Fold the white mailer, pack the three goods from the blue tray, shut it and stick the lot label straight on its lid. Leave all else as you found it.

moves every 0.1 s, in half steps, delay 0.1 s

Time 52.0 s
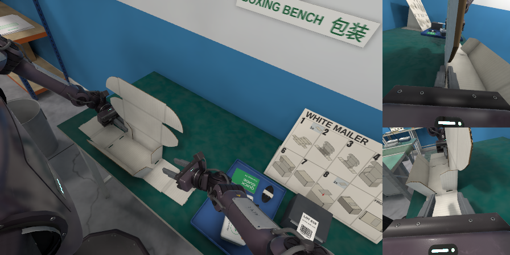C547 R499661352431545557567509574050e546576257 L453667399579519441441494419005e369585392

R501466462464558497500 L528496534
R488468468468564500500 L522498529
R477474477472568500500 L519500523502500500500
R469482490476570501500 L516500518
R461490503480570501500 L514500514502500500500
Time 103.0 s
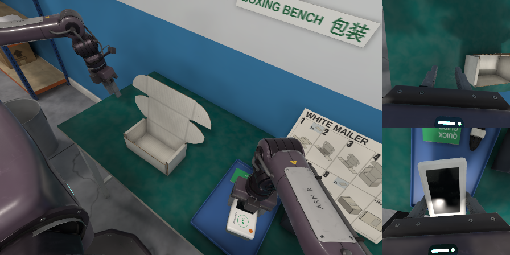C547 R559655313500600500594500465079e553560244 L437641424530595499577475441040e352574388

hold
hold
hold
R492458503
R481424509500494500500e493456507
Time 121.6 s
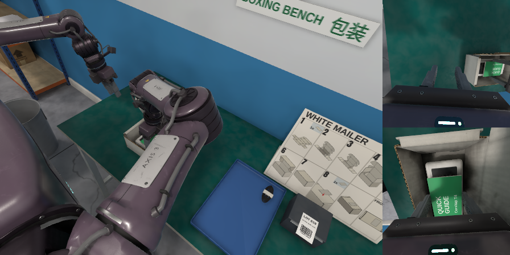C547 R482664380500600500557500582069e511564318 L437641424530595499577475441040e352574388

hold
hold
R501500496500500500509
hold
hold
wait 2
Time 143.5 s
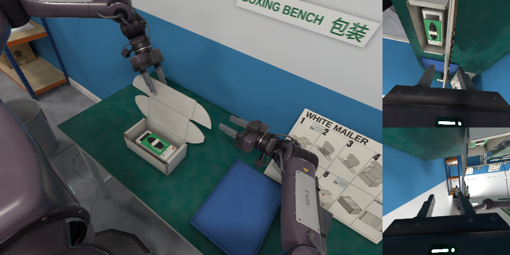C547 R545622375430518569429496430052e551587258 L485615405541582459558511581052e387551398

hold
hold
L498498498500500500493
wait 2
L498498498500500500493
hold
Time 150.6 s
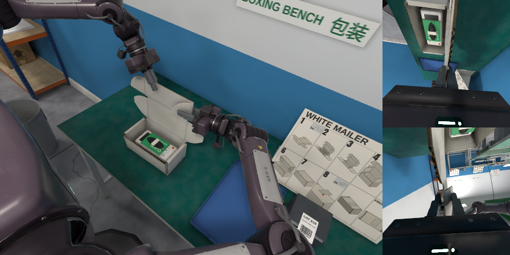C547 R506621386419518556442496418031e548592268 L483614403545582464558504582002e380553397

hold
hold
hold
R503498494
R519496480500502500500
R537496465500506500500
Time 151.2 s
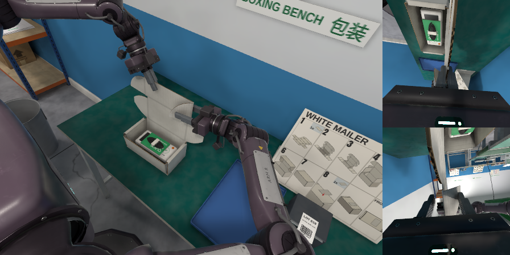C547 R506621385419518556442496418052e548592268 L483614403545582464558504582002e380553397

R546496456500508500500
R546498456500508500500e510488457
R546498458500508500500 Le508492499
R544498461502506500500
R526498475
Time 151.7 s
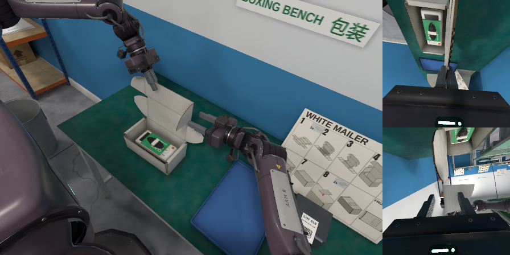C547 R519621374424518562436496423052e551590255 L483614403545582464558504582002e380552397

R507498491
R498498500500500500500
hold
R502500500498502498500
R528508516495506493500 L499498496
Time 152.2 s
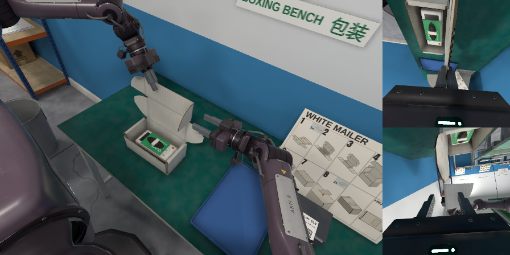C547 R522621373424518563436496424052e551590252 L483614403545582464558504582002e380552397

R552520533491510491500
R555532538489510488500
R542544530488508486500
R518560517488506486500
R494572503489502488500
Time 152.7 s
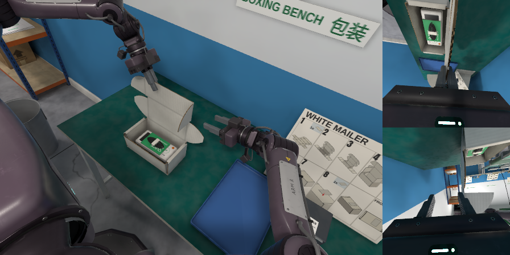C547 R533628381431529566430496428052e551587261 L483614403545582464558504582002e380552397

R477560489493500493500
R468536480495500495500
R462516471
R454504468
R447500475
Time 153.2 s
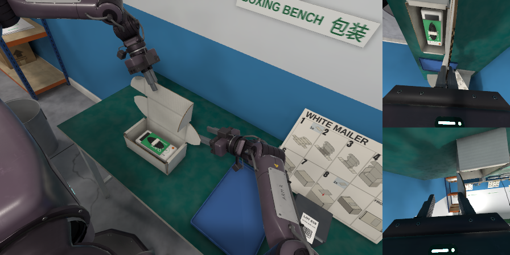C547 R526641377434538565429496430052e550590260 L483614403545582464558504581002e380552397

R441498490
R441498504500498498500
R441498516500494500500e497502526
R446498527500486500500
R453498534502480500500
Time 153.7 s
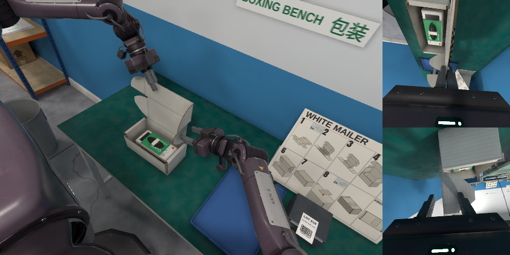C547 R513641377433538563431496428052e550592257 L483614403545582464558504581002e380552397

R456500539502480500500
R463498537500484500500
R477498523500490500500
hold
hold
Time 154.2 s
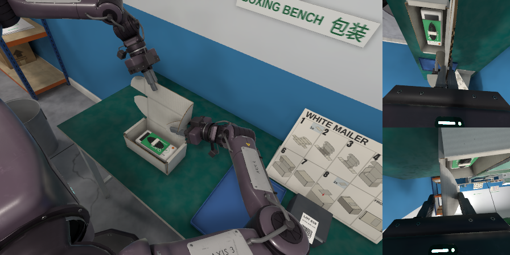C547 R502641386423538552443496418052e547591274 L483614403545582464558504582002e380552397

hold
hold
hold
hold
R502498498
hold
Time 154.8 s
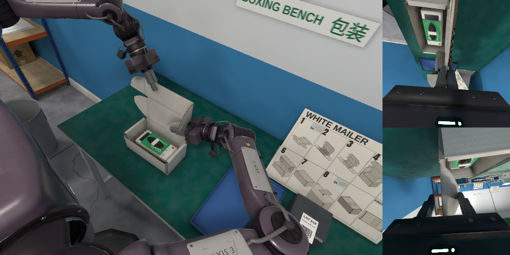C547 R502641386423538552443496418052e547591274 L483614403545582464558504582002e380552397

R500498498
hold
hold
hold
R498498498500500500466
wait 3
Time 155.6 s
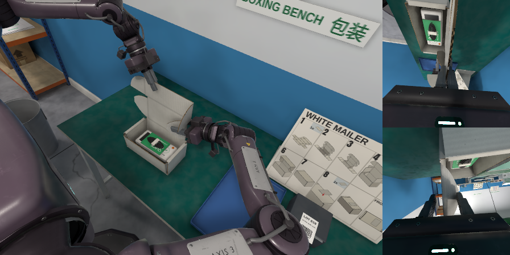C547 R502641386423538552443496418040e547591274 L483614403545582464558504582002e380552397

hold
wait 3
R503498496500500500534
hold
hold
hold
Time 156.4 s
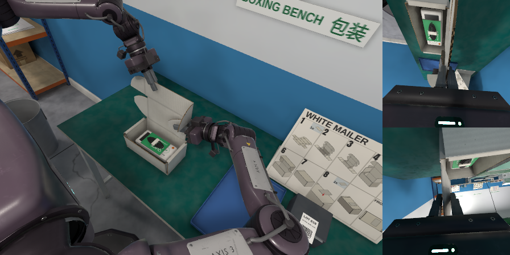C547 R503641386423538552443496418018e547591274 L483614403545582464558504582002e380552397

R498498498
hold
hold
hold
R512498485502502500500
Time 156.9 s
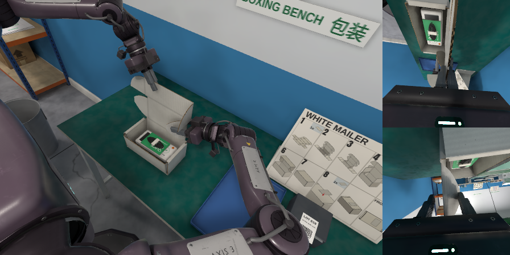C547 R503641386423538552443496418052e547591274 L483614403545582464558504582002e380552397

R537498467500506500500
R557498453500510500500
R564496446500510500500
R557482451498506498500
R547460466493500491500
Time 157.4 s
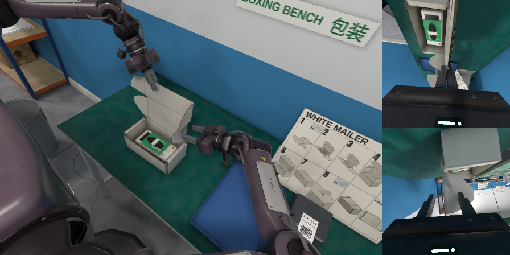C547 R515641376427538557437496422052e550590263 L483614403545582465558504582002e380552397

R537436481488496484500
R525414493485490480500e508418527
R514404500481488475500
R503402508479492473500
R488406515478494471500
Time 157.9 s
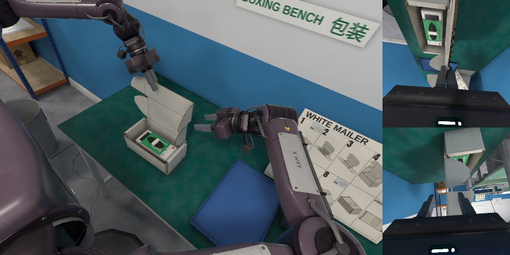C547 R523620374433557546442497419052e552573264 L483614403545582464558504582002e380552397

R473410519476496469500
R458430529478498469500
R440456540481498473500
R445478535486498482500
R472492516495500491500
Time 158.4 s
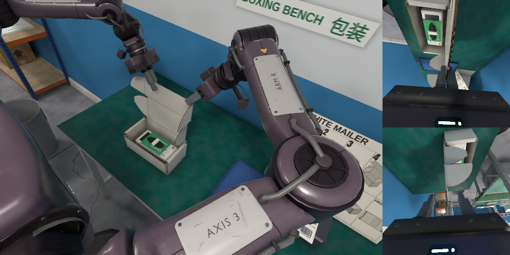C547 R515603381449579533443496418052e544551282 L483614403545582464558504582002e380552397

hold
hold
hold
hold
hold
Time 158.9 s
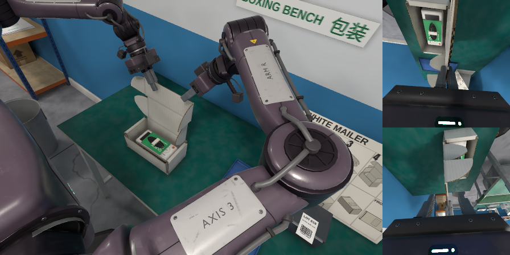C547 R511602383452582531442497418052e542549285 L483614403545582465558503582002e380551397

R496500497
hold
hold
hold
R532506474507500509500e521514466
R559518453516500516500
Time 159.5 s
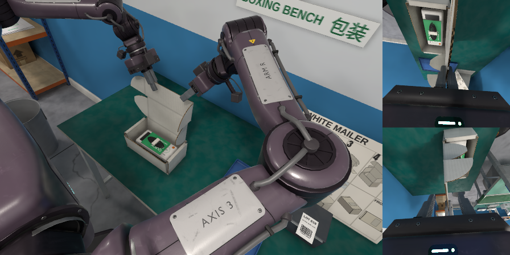C547 R511602384452582531443497418052e542549285 L483614403545582464558504582002e380552397

R557546453521500525500
R537572469522500529500
R519586478522502531500
R508588483522504529500
R496592487521508527500
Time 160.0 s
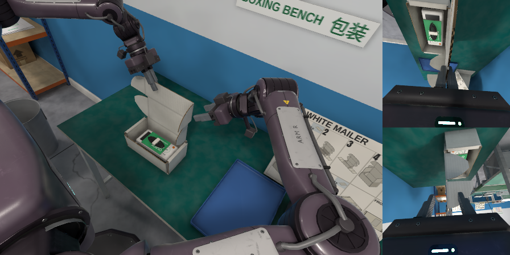C547 R522617375435562544443498418052e552567267 L483614403545582465558503582002e380552397

R485590494519512525500
R476580501517514521500
R469562506514514514500e490558487
R458534514507514509500
R450510524502512502500
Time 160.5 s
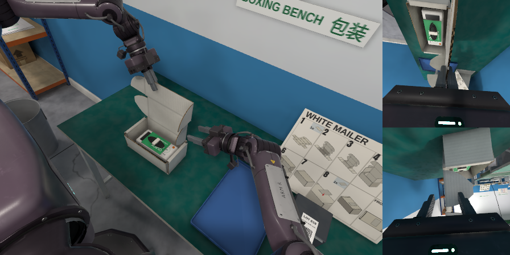C547 R518639375430539559435499424052e551589258 L483614403545582465558504582002e380552397

R450502530500498500500
R455500532500484500500
R458500539500478500500
R464498542500482500500
R476498525500490500500
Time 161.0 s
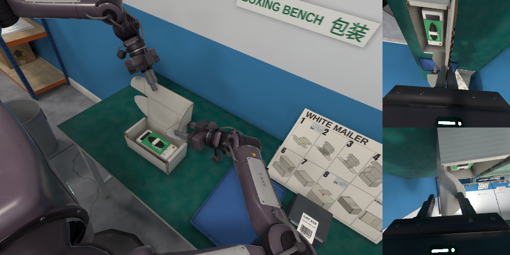C547 R506641384426538556439498421052e548592269 L483614403545582464558504582002e380551397

hold
hold
hold
R502498498
hold
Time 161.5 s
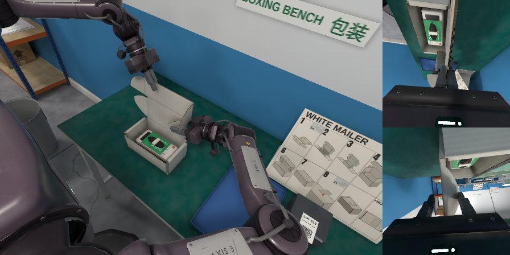C547 R503641387423538552443498418053e546591274 L483614403545582465558503582002e380551397

R500498498500500500460
R500498498502500500460
R500498498502500500460
hold
hold
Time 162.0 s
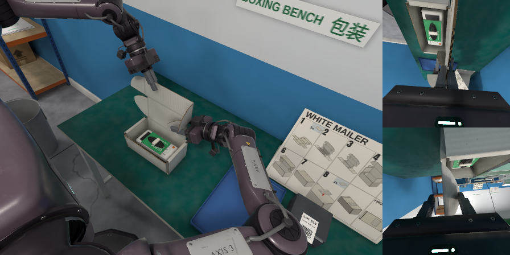C547 R503641387423537552443498418053e546591275 L483614403545582465558504582002e380552397

R501498496500500500468
hold
hold
hold
R500498498500502500497
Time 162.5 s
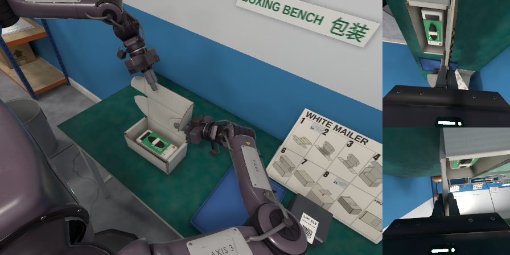C547 R503641387423537552443498418010e546591275 L483614403545582465558503582002e380551397

hold
hold
R500498498500500500540
R500498498500502500540
R500498498500502500540
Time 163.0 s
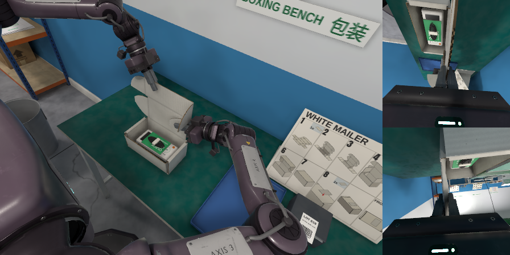C547 R503641387423538552444498417009e546591275 L483614403545582465558503582002e380552397

R500498498500502500540
R500498498500502500540
R498498498500500500528
hold
hold
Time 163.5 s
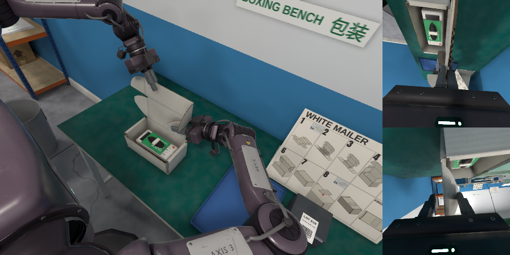C547 R503641387423538552443498418052e546591275 L483614403545582465558504582002e380552397

R503498494
R519498478502504500500
R539498463502508500500
R550498456500508500500
R549498454500508500500
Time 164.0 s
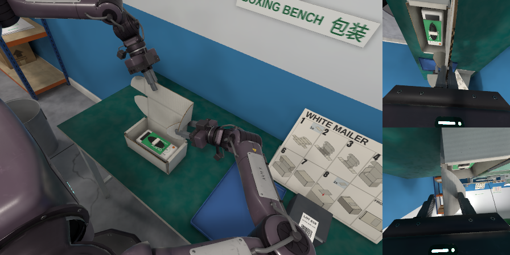C547 R507641384425537554441498419052e548591270 L483614403545582464558504582002e380552397

R548498456500508500500
R548498462500506500500
R529496478
R509498491
hold
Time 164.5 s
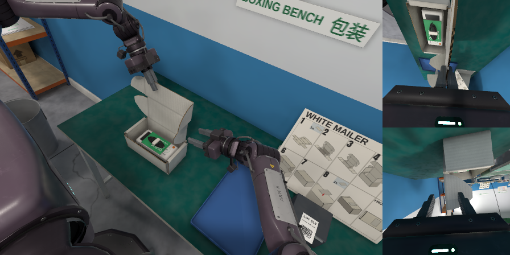C547 R520641374428537559436498423052e550590259 L483614403545582465558503582002e380551397

hold
R504460497493496489500e509460511
R513420496487492480500
R516402498483490476500
R510406499483488476500
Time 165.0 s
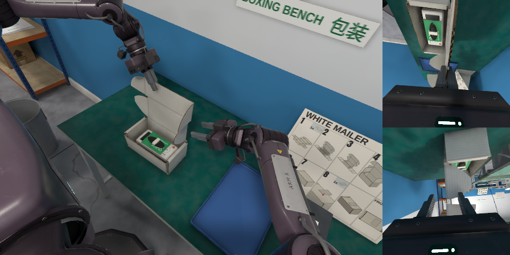C547 R522630374430548553439499421052e552582260 L483614403545582465558504582002e380552397

R499408506481492475500
R487414510479496473500
R474420513478498471500
R463430517480500471500
R452458528483500476500e462434570
